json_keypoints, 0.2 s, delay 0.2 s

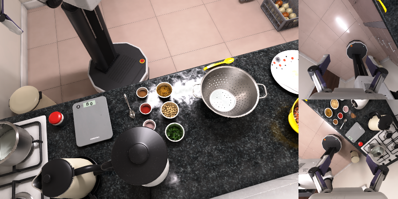R 439 -489 586, 0 0 -100, 0 -100 0, 96. L 564 247 430, 0 0 -100, 0 -100 0, 96. Camera 829 -641 872, -25 31 -92, 86 50 -7
{"right": {"points": [439.6, -489.3, 705.6, 439.4, -431.2, 585.7, 439.5, -547.2, 585.6]}, "left": {"points": [563.8, 246.9, 549.6, 563.7, 189.0, 429.6, 563.7, 305.0, 429.7]}}

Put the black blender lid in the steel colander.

{"right": {"points": [448.3, -494.8, 697.4, 455.5, -439.4, 577.1, 453.5, -552.3, 578.0]}, "left": {"points": [563.4, 246.8, 549.1, 563.3, 189.0, 429.1, 563.3, 305.0, 429.2]}}
